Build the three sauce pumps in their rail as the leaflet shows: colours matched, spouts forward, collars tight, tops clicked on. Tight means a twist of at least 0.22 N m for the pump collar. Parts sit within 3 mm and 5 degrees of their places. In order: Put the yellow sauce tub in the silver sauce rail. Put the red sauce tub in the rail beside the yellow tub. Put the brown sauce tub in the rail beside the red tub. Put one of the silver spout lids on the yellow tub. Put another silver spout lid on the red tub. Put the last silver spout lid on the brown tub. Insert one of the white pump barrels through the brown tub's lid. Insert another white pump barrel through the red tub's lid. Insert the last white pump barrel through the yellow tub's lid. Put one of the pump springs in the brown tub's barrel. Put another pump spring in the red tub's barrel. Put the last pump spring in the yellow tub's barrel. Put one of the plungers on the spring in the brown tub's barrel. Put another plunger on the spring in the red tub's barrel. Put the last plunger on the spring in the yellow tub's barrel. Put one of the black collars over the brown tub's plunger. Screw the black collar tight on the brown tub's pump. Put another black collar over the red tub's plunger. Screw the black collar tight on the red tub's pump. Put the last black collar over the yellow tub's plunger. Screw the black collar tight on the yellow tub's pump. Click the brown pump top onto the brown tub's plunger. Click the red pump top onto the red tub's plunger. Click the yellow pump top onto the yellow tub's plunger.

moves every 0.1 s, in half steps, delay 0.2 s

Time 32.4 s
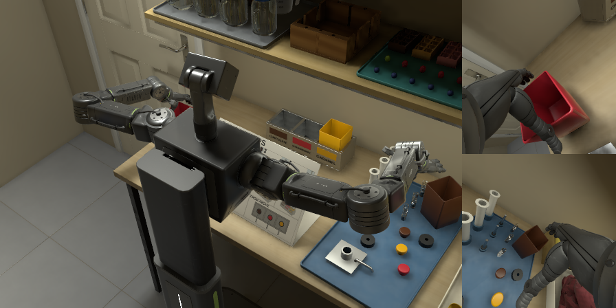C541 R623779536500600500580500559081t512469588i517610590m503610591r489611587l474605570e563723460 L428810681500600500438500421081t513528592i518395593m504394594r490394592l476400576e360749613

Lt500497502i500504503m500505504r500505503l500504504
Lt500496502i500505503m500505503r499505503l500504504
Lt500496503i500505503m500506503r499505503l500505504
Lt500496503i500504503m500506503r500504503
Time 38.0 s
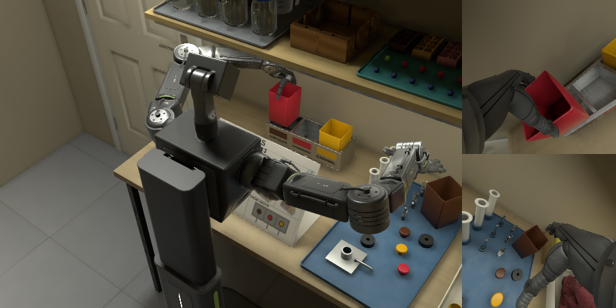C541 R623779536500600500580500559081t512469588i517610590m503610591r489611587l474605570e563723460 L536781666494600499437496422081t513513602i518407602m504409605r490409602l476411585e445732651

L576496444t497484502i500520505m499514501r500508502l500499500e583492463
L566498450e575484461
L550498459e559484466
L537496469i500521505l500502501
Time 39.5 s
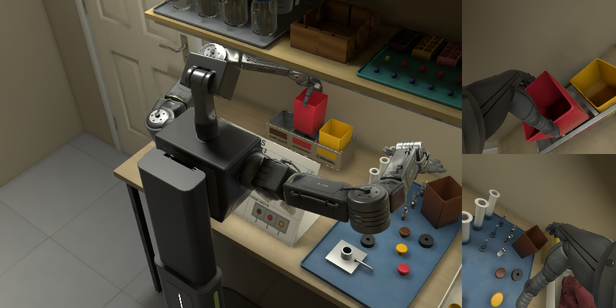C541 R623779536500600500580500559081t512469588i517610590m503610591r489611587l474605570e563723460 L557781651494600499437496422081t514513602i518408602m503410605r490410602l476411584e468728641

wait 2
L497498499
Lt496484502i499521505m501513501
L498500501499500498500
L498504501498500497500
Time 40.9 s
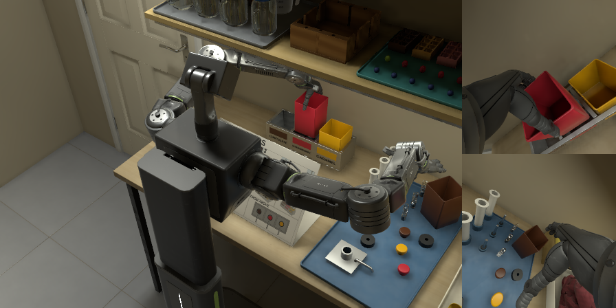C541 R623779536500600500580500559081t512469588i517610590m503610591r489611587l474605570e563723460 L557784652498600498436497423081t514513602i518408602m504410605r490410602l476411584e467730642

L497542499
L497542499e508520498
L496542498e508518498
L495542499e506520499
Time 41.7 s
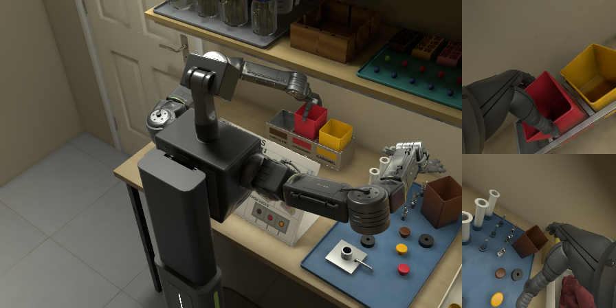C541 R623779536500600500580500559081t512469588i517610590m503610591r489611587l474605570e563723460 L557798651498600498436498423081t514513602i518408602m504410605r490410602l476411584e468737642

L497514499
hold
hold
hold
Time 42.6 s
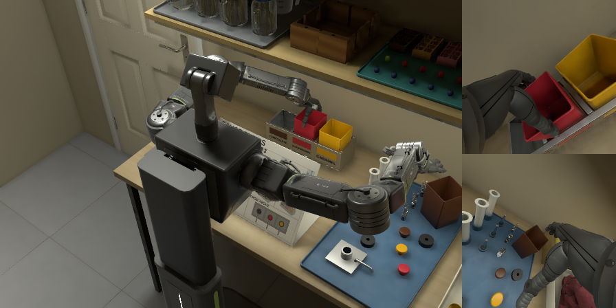C541 R623779536500600500580500559081t512469588i517610590m503610591r489611587l474605570e563723460 L557804651498600498436498423081t513513602i518408602m504410605r490410602l476411584e469739642

L495506499
L495508499
L496508500
L497506499
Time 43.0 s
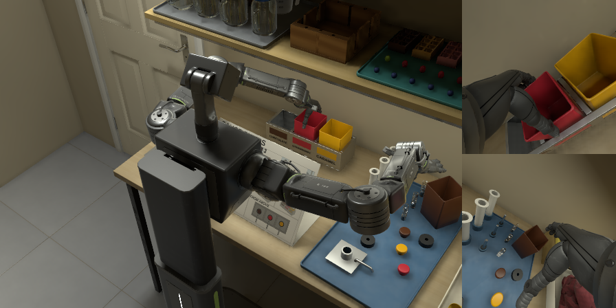C541 R623779536500600500580500559081t512469588i517610590m503610591r489611587l474605570e563723460 L557805651500600497437498422081t513513602i518408602m504410605r490409602l476411584e469740642

L497498499
hold
hold
hold
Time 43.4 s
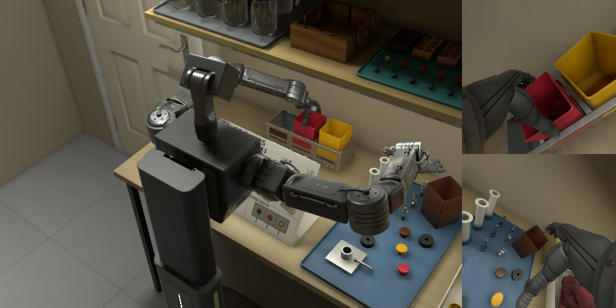C541 R623779536500600500580500559081t512469588i517610590m503610591r489611587l474605570e563723460 L557805651500600497437498422081t513512602i518408602m504410605r489409602l476411584e469741642

Lt497483503
hold
Lt498490502i499512503m500508501r500504501
Lt500498501i500502501m500501500r500501500
Lt500499500i500499499m500499499r500499499l500499499
Lt500499500i500498499m500498499r500498499l500498499
Lt500499501i500498499m500497499r500497499l500497498
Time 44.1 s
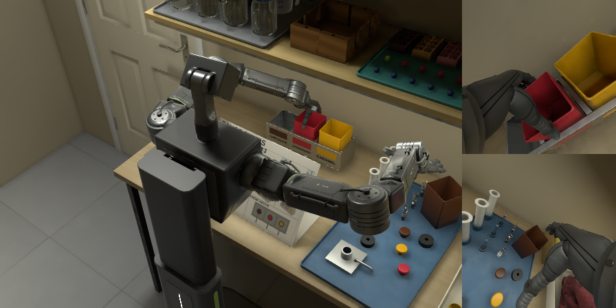C541 R623779536500600500580500559081t512469588i517610590m503610591r489611587l474605570e563723460 L557805651500600497437498422081t513516601i518407602m504409605r489410602l476411584e468741642

Lt500501500i500498499m500497499r500497498l500497498
Lt500506497i500493495m500493495r500493496l500493495
Lt500511493i500488492m500490493r500488492l499492493
Lt501514490i500486490m500488491r500488491l498490490
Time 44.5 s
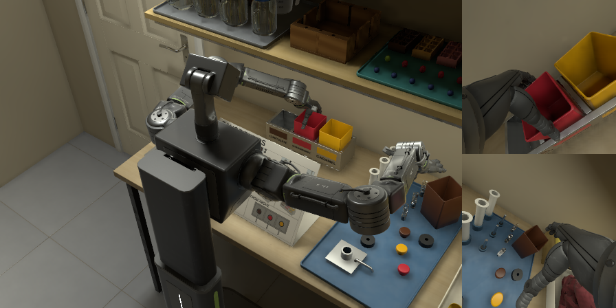C541 R623779536500600500580500559081t512469588i517610590m503610591r489611587l474605570e563723460 L557805651500600497437498422081t513516601i518404601m504406604r489406600l476407582e469741642

Lt498511490m500490492l498492492
Lt500505494m500492493r500493494l499494494
Lt499502496r500495496
Lt501500498m500498498
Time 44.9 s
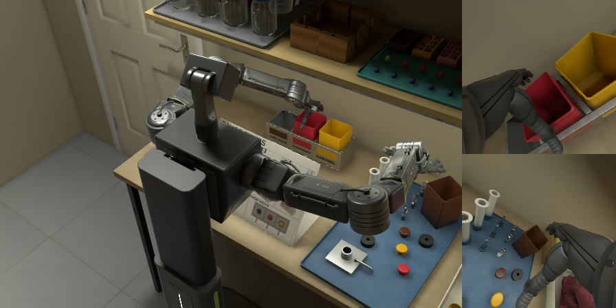C541 R623779536500600500580500559081t512469588i517610590m503610591r489611587l474605570e563723460 L557805651500600497437498422081t512531591i518390591m503393593r489393591l474396571e469741642

Lt500500499
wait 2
L497480499
L494458501
L485438506
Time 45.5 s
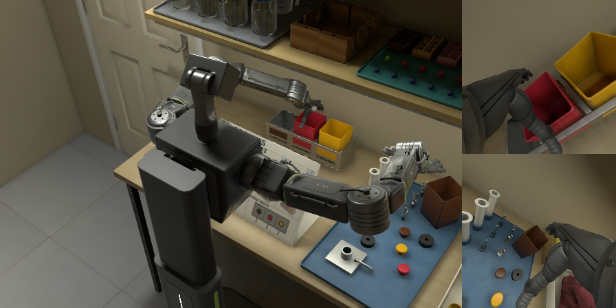C541 R623779536500600500580500559081t512469588i517610590m503610591r489611587l474605570e563723460 L557805651500600497437498422081t513531588i518389590m503390591r489389588l474395569e469741642

L470432513
L447446524502502499500
L427466538e431474529
L410484548e417482532
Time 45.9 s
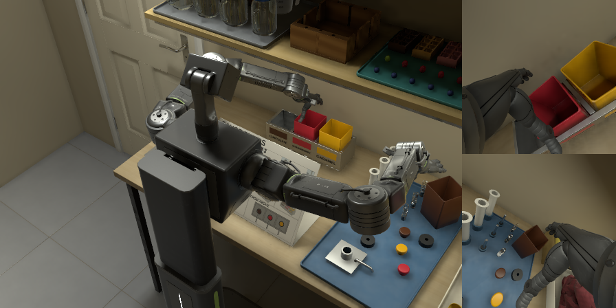C541 R623779536500600500580500559081t512469588i517610590m503610591r489611587l474605570e563723460 L555797652500600497437498422081t512531588i518389590m503390591r489389588l474395569e466737644

L404494554500504500500e410488532
L400496554501504502500
L400496554501504502500
L397496553501504502500
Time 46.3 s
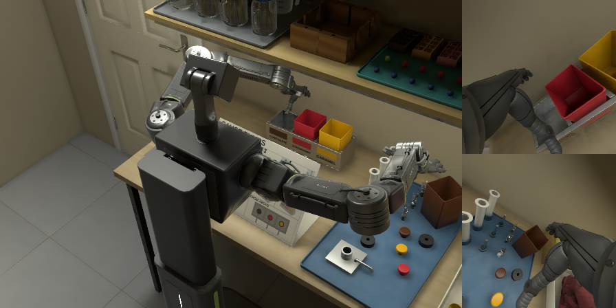C541 R623779536500600500580500559081t512469588i517610590m503610591r489611587l474605570e563723460 L542793660501600498436499423081t512531588i518389590m503390591r489389588l474395569e452733649

L397496553
R501500502500502500500 L397496553500504500500e402502506
R507504505 L396496552e401502500
R517510509500504500500 L396498552502504499500e405504496
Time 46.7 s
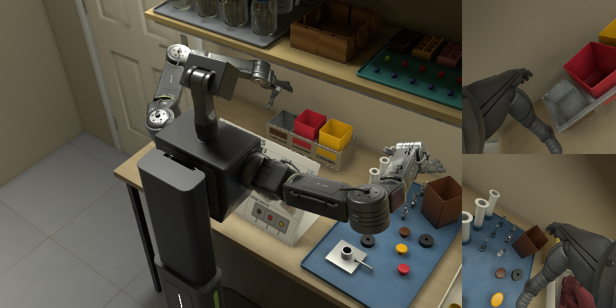C541 R623779536500600500580500559081t512469588i517610590m503610591r489611587l474605570e563723460 L526793669500600499434500425081t512531588i518389590m503390591r489389588l474395569e435733653

R523512512500506500500 L396500552
R527514514500508500500 L396502545501506502500
R527512514499508498500 L395504531501508502500
R527512514499508498500 L392506510501512502500
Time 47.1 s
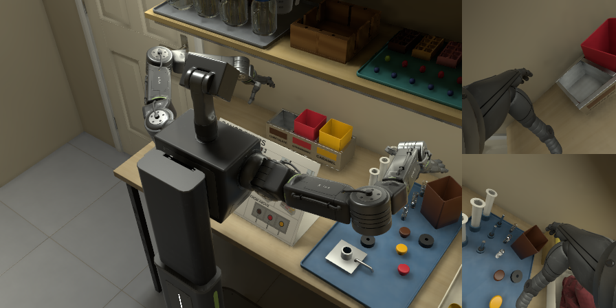C541 R625780538500600500582500558081t512469588i517610590m503610591r489611587l474605570e565726461 L509792678501600500433501426081t512531588i518389590m503390591r489389588l474395569e418734652

R527512514501508497500 L388508491500514500500
R527514514502508499500 L388510480500516500500
R527516514500508500500 L387512473498518501500
R528516516500508500500 L388512471498518501500
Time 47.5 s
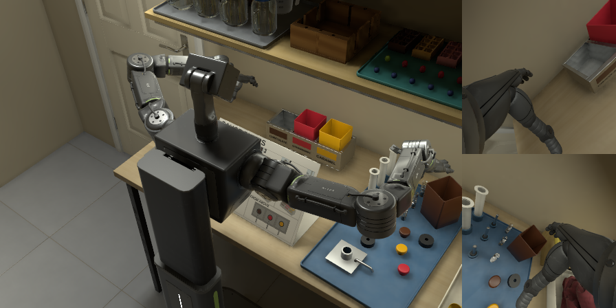C541 R631783540500600500584500554081t512469588i517610590m503610591r489611587l474605570e570733464 L491793681501600501428501431081t512531588i518389590m503390591r489389588l474395569e400738648

R529516518499508498500 L390512470498518501500
R529514518501508497500 L390514470498518501500
R528514516501508497500 L390514470498518501500
R529514513500508500500 L390514470498518501500
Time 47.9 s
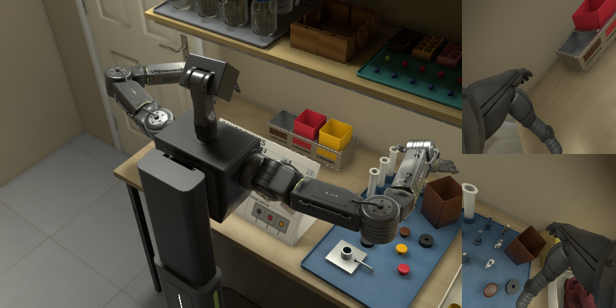C541 R636786543499600500587501550081t512469588i517610590m503610591r489611587l474605570e574743468 L472795677501600501421501438081t512531588i518389590m503390591r489389588l474395569e382743639

R528514512500508500500 L389512468498518501500e427544411
R529514513500508500500 L389512468500518500500e433546405
R529516513499508498500 L390514467500518500500e441546403
R527516514499508498500 L392520466498516501500e451540404
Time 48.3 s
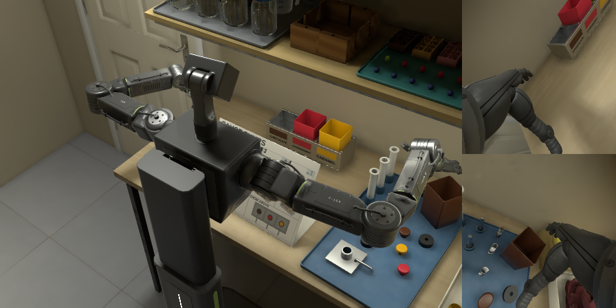C541 R641788546499600500589500546081t512469588i517610590m503610591r489611587l474605570e577754473 L454798672501600501415501447081t512531588i518389590m503390591r489389588l474395569e368750624

R527518514499508498500 L394528462498514501500e461536405
R528516516501508497500 L398534460498510501500e467532404
R530516515501508497500 L400540456499508503500e472528405
R530516515499508498500 L400542456499508503500e478526406
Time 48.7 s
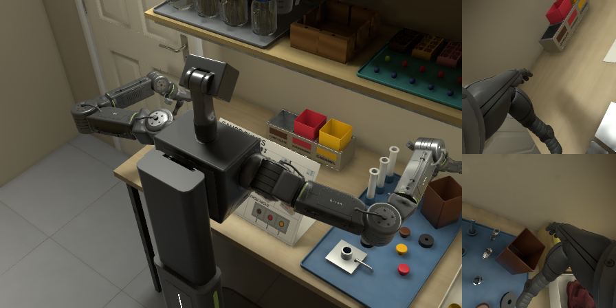C541 R646791548499600500591501542081t512469588i517610590m503610591r489611587l474605570e579761480 L436801666501600501411501455081t512531588i518389590m503390591r489389588l474395569e358757608

R531514514500508500500 L400542456498508501500e483522408
R529512513500508500500 L408538461498508501500e489518418
R525512511 L417532465e495514431
R517510509499504498500 L435526473498504501500
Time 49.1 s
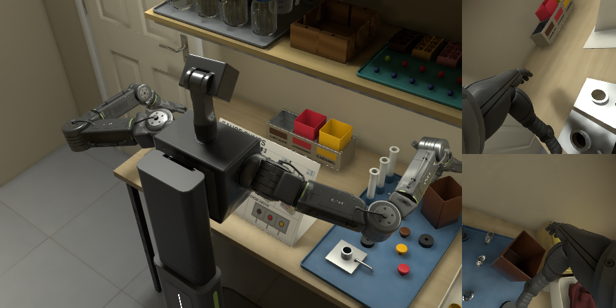C541 R651794551500600500593500537081t512469588i517610590m503610591r489611587l474605570e581765487 L419808659501600501409501459081t512531588i518389590m503390591r489389588l474395569e354762591

R513506506501504497500 L453520479
R507502505 L471512487500502500500
hold
hold
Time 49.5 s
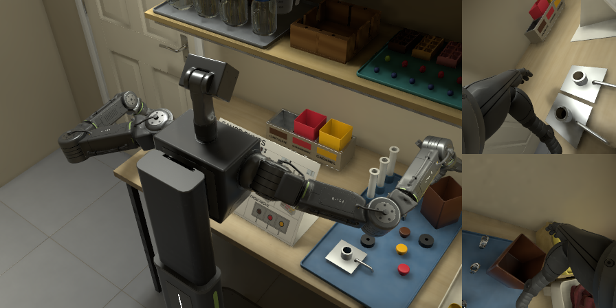C541 R655796553500600500594500535081t512469588i517610590m503610591r489611587l474605570e582767492 L407813654501600500407501462081t512531588i518389590m503390591r489389588l474395569e353764581

R499498498500500500500
hold
hold
L499500498
hold
L501502497
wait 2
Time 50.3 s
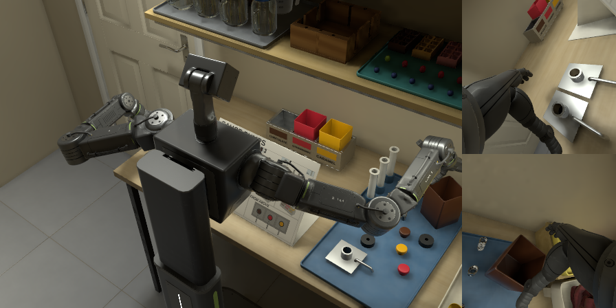C541 R656796553500600500594500534081t512469588i517610590m503610591r489611587l474605570e582767492 L406813654501600501407501462081t512531588i518389590m503390591r489389588l474395569e353764580

hold
R499510498
R499522498
R497540499
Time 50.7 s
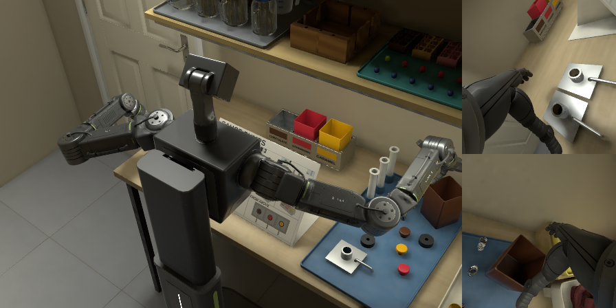C541 R656796553500600500594500534081t512469588i517610590m503610591r489611587l474605570e582767492 L406814654501600501407501462081t512531588i518389590m503390591r489389588l474395569e353765580

R498552501
R497556502
R497550499
R496540498
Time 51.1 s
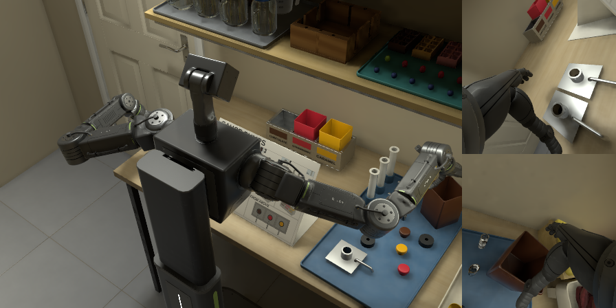C541 R655803554500600500594500534081t512469588i517610590m503610591r489611587l474605570e581769492 L406814654501600501407501462081t512531588i518389590m503390591r489389588l474395569e353765580

R496528498
R496516498
hold
hold
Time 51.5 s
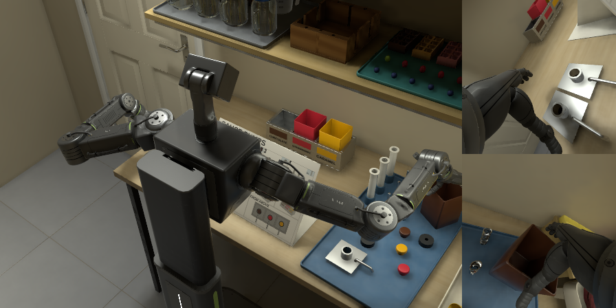C541 R655810554500600500594500534081t512469588i517610590m503610591r489611587l474605570e580772492 L406814654501600501407501462081t512531588i518389590m503390591r489389588l474395569e353765580

hold
Rt500502503i500496503m500498503r500497503l501497503
Rt500504505i500494505m500495504r500495504l502496505
Rm500495504r500496504
Rt500503503i500495504m500494504r500495504l501497503
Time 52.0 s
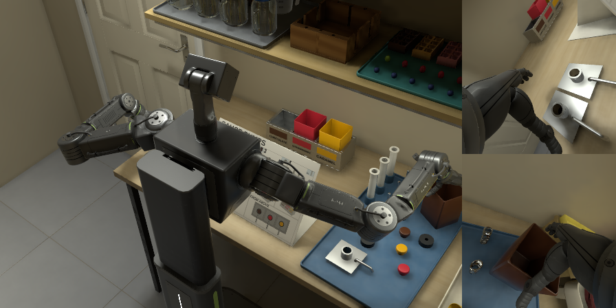C541 R655810554500600500594500534081t512470590i517608591m503609592r489609589l475603572e580772492 L406814654501600501407501462081t512531588i518389590m503390591r489389588l474395569e353765580

Rt501500500i500494504m500495504r500496504l501496504
Rt500497497i500494504m500495504r500495504l501496504
Ri501495504m500495504r500495504l500497503
Ri501495503m500495503r500494504l500496504
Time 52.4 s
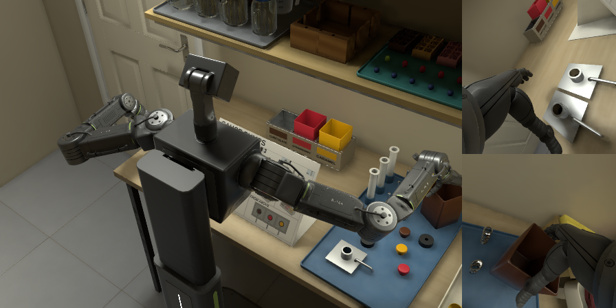C541 R655810554500600500594500534081t513473593i517601597m503602597r489604594l476599577e580772492 L406814654501600501407501462081t512531588i518389590m503390591r489389588l474395569e353765580

Ri500494503m500495503r500494504l500495504
Ri500499500m500495503r500493504l500495504
Rm500495503r500493503l500496503
Rm500495503r500493502l500496503
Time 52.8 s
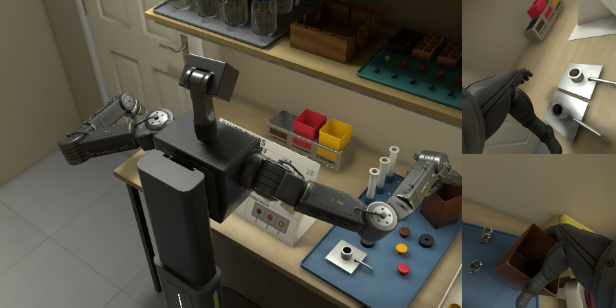C541 R655810554500600500594500534081t512470590i518596600m503596602r490597599l476594582e580772492 L406814654501600501407501462081t512531588i518389590m503390591r489389588l474395569e353765580

Rm500495502r500494501l500494504
Ri500501500m500495502r500501500l500498502
Rm500495501
Rt500500499m500495500
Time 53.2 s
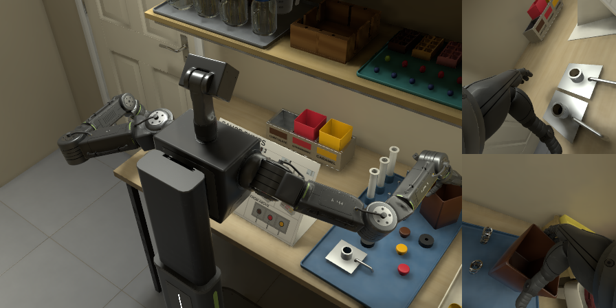C541 R655810554500600500594500534081t513469590i518597599m503590605r489589601l476589585e580772492 L406814654501600501407501462081t512531588i518389590m503390591r489389588l474395569e353765580

Rt500504502i500497501m500499500l500499501
Rt500506504i500496502r500499500
Ri500496502m500499501
R500500500m500497500e503490498
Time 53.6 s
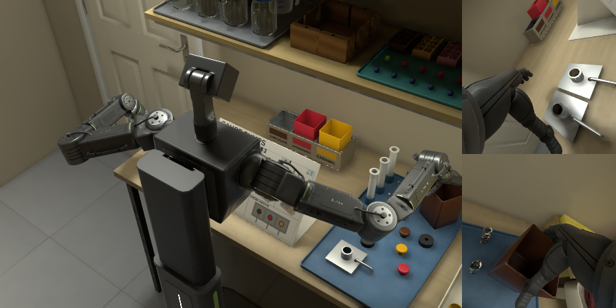C541 R655810554500600500594500534081t513469589i518596600m503589605r489592601l476589585e580772492 L406814654501600501407501462081t512531588i518389590m503390591r489389588l474395569e353765580

Rt498503502i500497501m500496500l501498501e508474493
Rt498503502m500496500e510460489
Re509454488
Rl501500500e508454490
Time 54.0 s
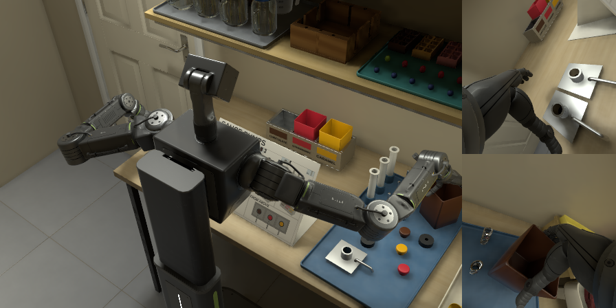C541 R655810554500600500594500534081t513471591i518594601m503588605r489591601l476589585e581771491 L406814653501600501407501462081t512531588i518389590m503390591r489389588l474395569e353765580

Re508456493
Re508458493
Rm501496501l500498501e507462496
Re505468497
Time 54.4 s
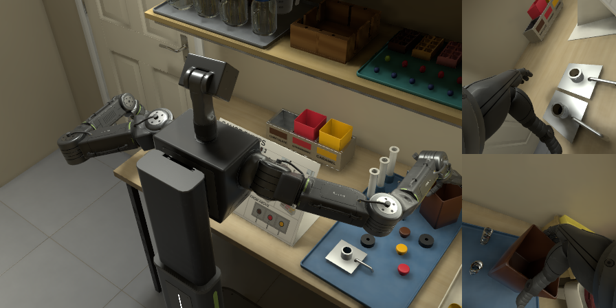C541 R655810554500600500594500534081t512471591i518593601m503588605r489591601l477589585e582763490 L406814653501600501407501462081t512531588i518389590m503390591r489389588l474395569e353764580

hold
Rl499500500
hold
hold
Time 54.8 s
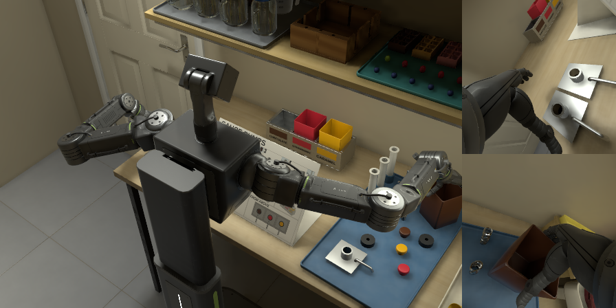C541 R655810554500600500594500534081t512472592i518593601m504588605r489591601l477588585e583757489 L406814654501600501407501462081t512531588i518389590m503390591r489389588l474395569e353765580

Rt500502501m500496500
hold
Rt500501501m500497500
Rt500501501i500499500m500499500
Rt500501501i500501500m500500501l500501500
Rt500500499i500502499m500501500r500502499l500501499
Rt500499498i500503498m500502499r500503499l500502499
Ri500503498m500503499r500503498l500503498
R499500498i500504497m500504498r500504498l500504497
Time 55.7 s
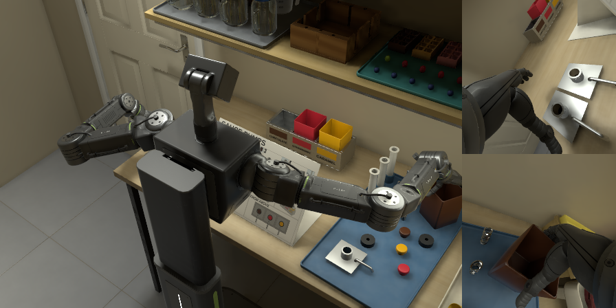C541 R655810554500600500594500534081t513470590i518594601m504589605r489592601l476589585e583757489 L406814654501600501407501462081t512531588i518389590m503390591r489389588l474395569e353765580

Ri500503498r500503498l500503497
R499500498
hold
hold
R498496497l499502499
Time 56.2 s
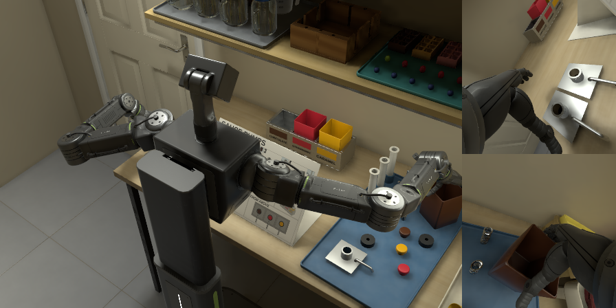C541 R655810554500600500594500534081t513469588i518598598m504593603r489596598l477592583e583757489 L406814654501600501407501462081t512531588i518389590m503390591r489389588l474395569e353765580

R497492495t499501501
R496488493
R493486492500502500500l500501499
R494488494t501500500i500505497m500506497r500506496l500504496
Ri500506497m500511493r500508494l499508492
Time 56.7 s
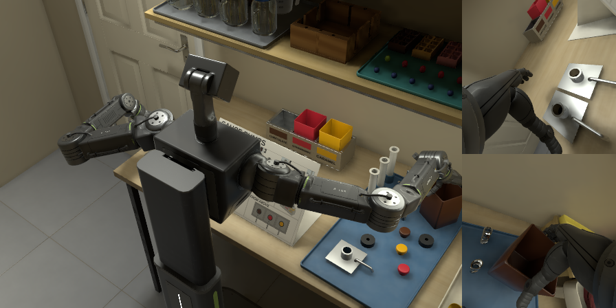C541 R655809553500600500594500534081t512469589i518598598m504593603r489596598l476593582e583757489 L406814654501600501407501462081t512531588i518389590m503390591r489389588l474395569e353765580

Rt501501501i500505497m500511493r500508495l499507493
Rt500502503m500507495r500505497l500504496
Rt500503504l500502498
hold
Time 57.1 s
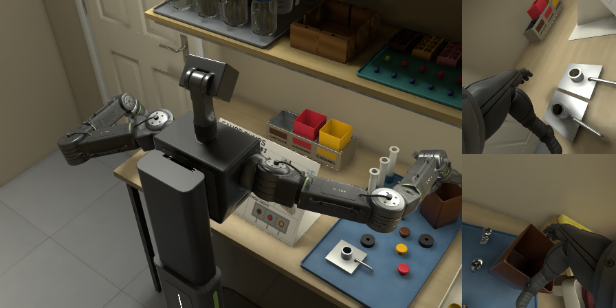C541 R654808553500600500594500533081t513470590i518604595m503604597r489604593l475601575e583756488 L406814654501600501407501462081t512531588i518389590m503390591r489389588l474395569e353765580

Rt500503502i500495504m500494504r500495504l501498502
Rt500505503m500494504
Rt500505503i500495504r500494504
Ri500494504m500495504r500494504l500498502
Rt500502502i500493504m500495503r500494504l500498502
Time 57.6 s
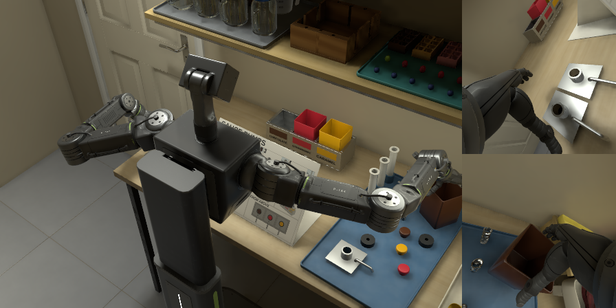C541 R654808553500600500594500533081t513474594i518601597m503601598r489602595l476600575e583756488 L406814654501600501407501462081t512531588i518389590m503390591r489389588l474395569e353765580

Rt500502502i500493504m500495503r500494503l500497503
Rt500503502i500496502m500494503r500494503l500497503
Rt500505502i500499500m500495503r500494503l500496504
Rt500505502m500495502r500495502l500496504
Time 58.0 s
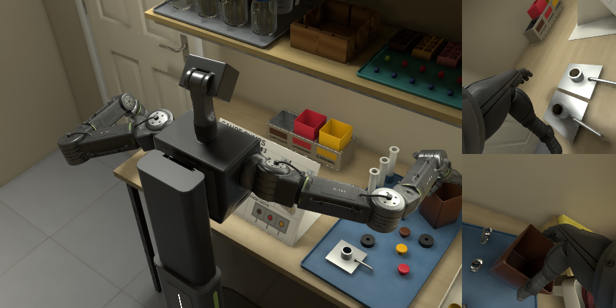C541 R654808553500600500594500533081t513479597i518595601m504596602r489595600l476598578e583756488 L406814654501600501407501462081t512531588i518389590m503390591r489389588l474395569e353765580

Rt500504502m500495501r500495501l500495504
Rt500503502m500495500r501500500l500496503
Rt500499500i500501500m500501500r500499500l500493504
Rt500507502i500497501m500499500
